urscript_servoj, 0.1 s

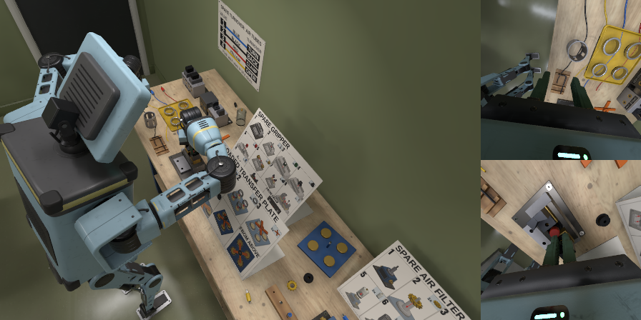R joints 103 10 -95 86 -90 85 24, 458 13 97, 1 0 -100, 80 -60 0, 8. L joints 106 66 -85 117 94 -96 -51, 401 325 172, 1 0 -100, 98 -21 1, 41. Torso joints 493. Base. Camera -39 -719 1170, 45 42 -79, 73 -68 6
servoj([1.8022, 0.1688, -1.6538, 1.5092, -1.5743, 1.4831, 0.4128]) # right
rq_move(235) # right
servoj([1.8456, 1.1606, -1.4749, 2.0496, 1.6433, -1.6726, -0.8906]) # left
rq_move(159) # left
set_torso([0.493])
set_base([0.000, 0.000, 0.0000])

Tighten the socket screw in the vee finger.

servoj([1.8017, 0.1617, -1.6532, 1.5017, -1.5744, 1.4829, 0.3870]) # right
rq_move(254) # right
servoj([1.8451, 1.1612, -1.4749, 2.0489, 1.6432, -1.6722, -0.8921]) # left
set_base([0.000, 0.000, 0.0002])
